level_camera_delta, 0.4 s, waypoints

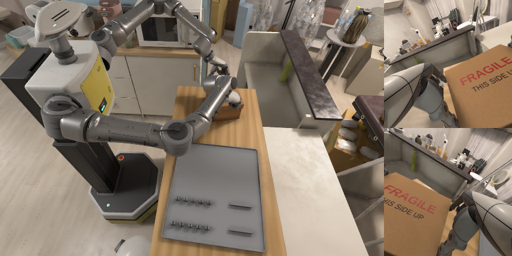R 193 781 763, -2 98 17, 100 1 7, 65, tips 9 -6 133, 17 103 136, 7 47 80, -11 44 71. L 163 782 991, 3 98 -18, -98 -1 -19, 66, tips 9 7 133, 17 -104 136, 7 -47 80, -11 -43 71. Base. Camera 900, 0 78 62, 100 0 0

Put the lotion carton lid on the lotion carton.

R497463481500500501506t499496500i499508498m500500500r500501499 L490463518500500501505t499503500i499494499m500500499r500500500 B500500501
